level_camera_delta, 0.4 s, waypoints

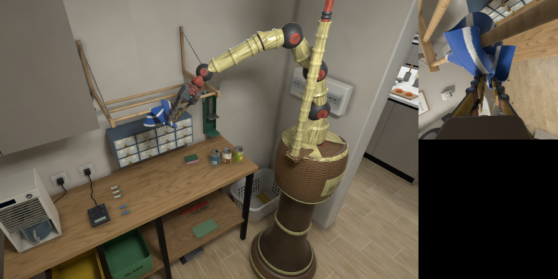R -187 644 1096, -59 77 -24, 73 64 26, 18. Camera 2130, 0 57 82, 100 0 0

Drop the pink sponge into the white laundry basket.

R500500500500500500526
